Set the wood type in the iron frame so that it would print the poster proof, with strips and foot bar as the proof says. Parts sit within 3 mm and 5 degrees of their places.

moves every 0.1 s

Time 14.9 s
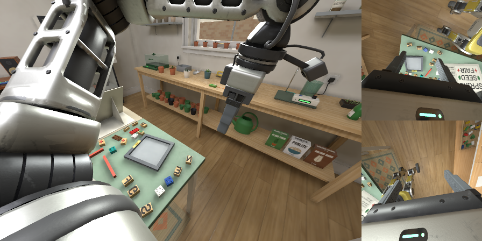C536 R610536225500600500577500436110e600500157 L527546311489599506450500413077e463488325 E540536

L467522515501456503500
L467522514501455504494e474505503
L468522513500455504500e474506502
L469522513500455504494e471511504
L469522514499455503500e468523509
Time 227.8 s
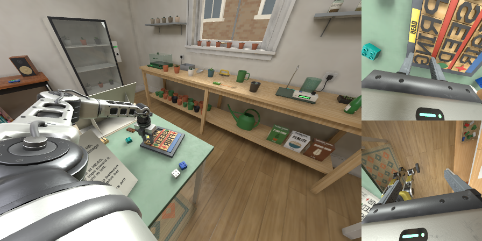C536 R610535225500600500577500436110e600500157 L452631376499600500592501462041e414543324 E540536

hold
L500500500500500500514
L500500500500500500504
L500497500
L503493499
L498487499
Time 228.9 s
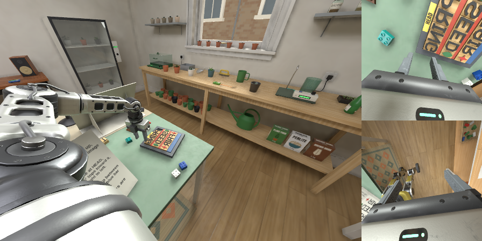C536 R610536225500600500577500436110e600500157 L442621371500600502596501473045e405535317 E540536

L452499476502484499505
L450500475502483499500e477480468
L450499476502483500497
L450500476502483500500
L449500476502483500500
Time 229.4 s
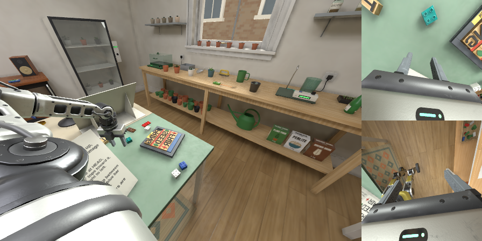C536 R610535225500600500577500436110e600500157 L416620358499600506600500504047e394524300 E540536

L449500476502483500500
L449500475502483500500e491487473
L449500475502483501500e492491474
L450500476502483501503e494492477
L451500476502483501500e495494478
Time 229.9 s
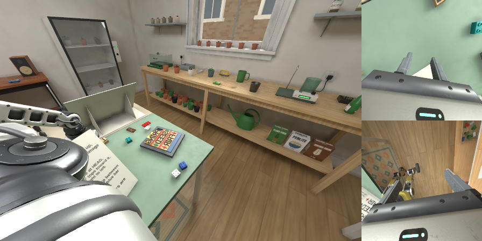C536 R610535225500600500577500436110e600500157 L389620345496600509594500535050e389517286 E540536

L450499476502483501500e495497478
L449499476502483501500e495501479
L449500476502483501500e496502481
L450501476502483502500e496506484
L450500476501483502503
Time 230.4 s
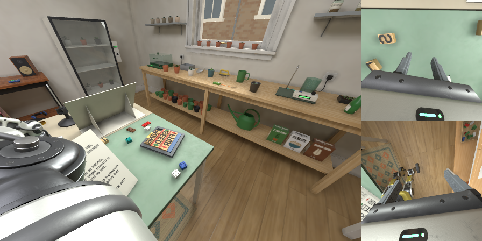C536 R610535225500600500577500436110e600500157 L362620332491599511578500562050e387518275 E540536

L451500475501483502500
L457503477501485502500
L465507482501488502500
L475510488501492501500
L485513493501495501500
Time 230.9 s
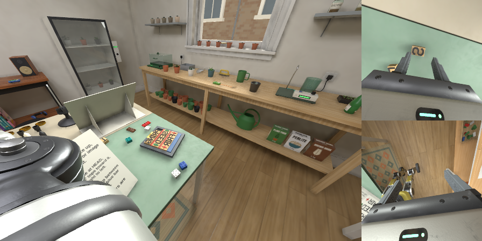C536 R610535225500600500577500436110e600500157 L342623321487599510560500580053e386524271 E540536

L493513497
L498510499
L500506500
hold
hold
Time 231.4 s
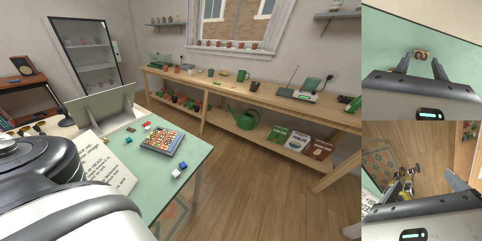C536 R610535225500600500577500436110e600500157 L340627320486598511559500581053e385528272 E540536

hold
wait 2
L500506500500500500503
L499511500
L499513500500500500497
L500511499
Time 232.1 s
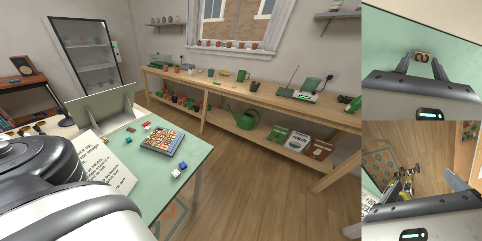C536 R610535225500600500577500436110e600500157 L340631320486598510559500581051e385531273 E540536

L500508500
L500506500
L500504500
hold
hold
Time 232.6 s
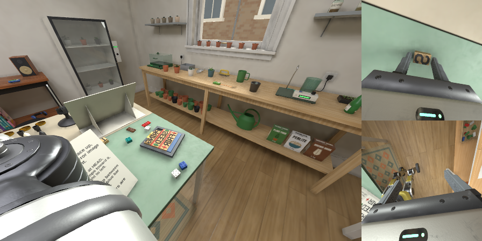C536 R610535225500600500577500436110e600500157 L340634320486598510559500581051e385533274 E540536

L500500500500500500460
L500500500500500500460
L500500500500500500460
L500500500500500500490
L500499500500500500490
L500499500500500500490e499501497
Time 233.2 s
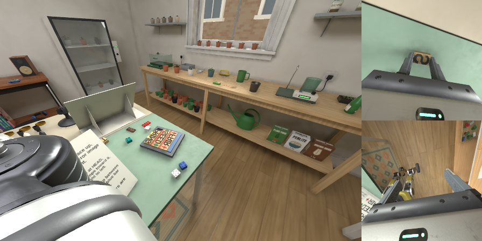C536 R610535225500600500577500436110e600500157 L340633320485598510559500581041e385533274 E540536

hold
hold
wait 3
L500496500
L500490500
L501482501
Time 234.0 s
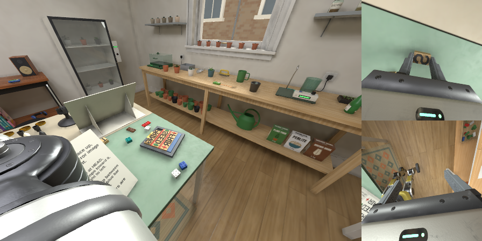C536 R610535225500600500577500436110e600500157 L340631320485598510559500581041e385532273 E540536

L504476503500501500500
L512475507500503500500
L521479513500506499500
L531486521500510499500
L539493527500512500500e503487511
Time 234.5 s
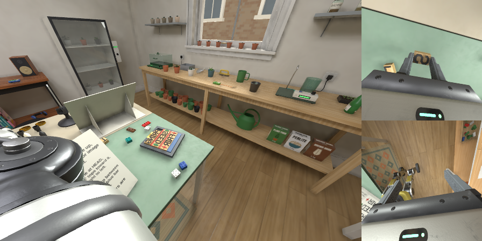C536 R610535225500600500577500436110e600500157 L348620326487598512566500575041e386520273 E540536

L544498531500513500500e504490515
L545500532500514500500e504494519
L545501532500514500500e505496521
L546501533500514500500e505499522
L546500533500514499500
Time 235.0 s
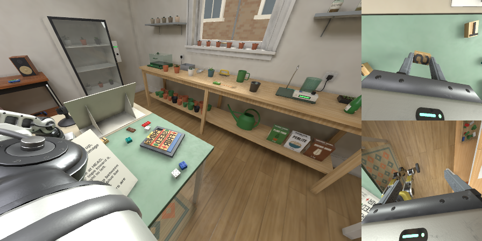C536 R610535225500600500577500436110e600500157 L372620343489598514583501556041e389517283 E540536

L546500532500514499500
L546500532500514500500
L547500532500514500500
L547500532500514500500e507513523
L546501531500514500500e507517522
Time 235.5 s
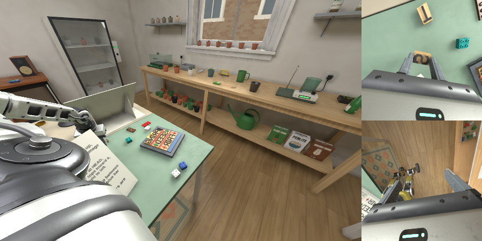C536 R610535225500600500577500436110e600500157 L396620360494599516594501533041e392521296 E540536

L546500532501514500500
L546500533501514500500
L546500532500514500500
L546500531500514500500
L546499531500514500500
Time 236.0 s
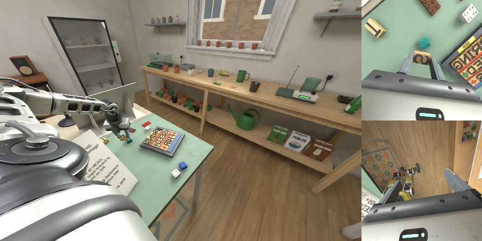C536 R610535225500600500577500436110e600500157 L419620376498598517599501510041e399530309 E540536

L545499531500514500500
L545500532500514500500
L546501532501514500500
L546500531501514500500
L545500530500514500500
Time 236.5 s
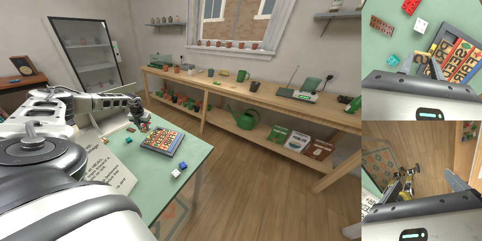C536 R610535225500600500577500436110e600500157 L443620392502598517599501484041e414541324 E540536

L543501529500514500500
L539503526501512500500
L530506520501509500500e534508515
L521508514500506500500
L511507509501503500500
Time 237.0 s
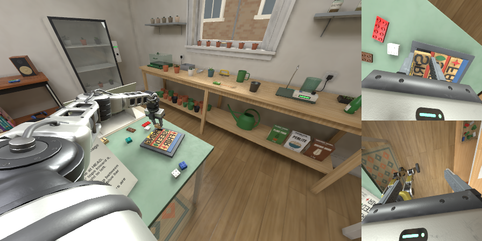C536 R610535225500600500577500436110e600500157 L463623406506599516593500463041e433548334 E540536

L504506504
L500504501
hold
hold
hold
L499499500499500500500
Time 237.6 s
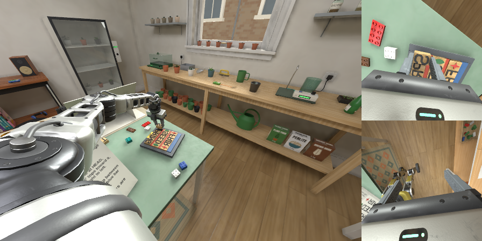C536 R610535225500600500577500436110e600500157 L464624407506598517592501462041e435549334 E540536

hold
hold
hold
L500506499
L500512499
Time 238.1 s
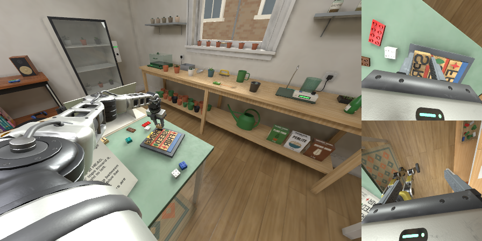C536 R610535225500600500577500436110e600500157 L464625407506599516592500462041e436549334 E540536

L501511499
L501507499
L500503498
L500501496
L500500495
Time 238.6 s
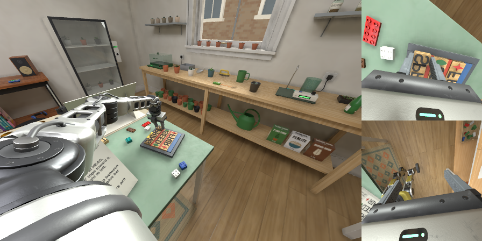C536 R610535225500600500577500436110e600500157 L464628406506599516592500462041e436551334 E540536

L500501495
L501502496
L501503498
L501505500
L501506500
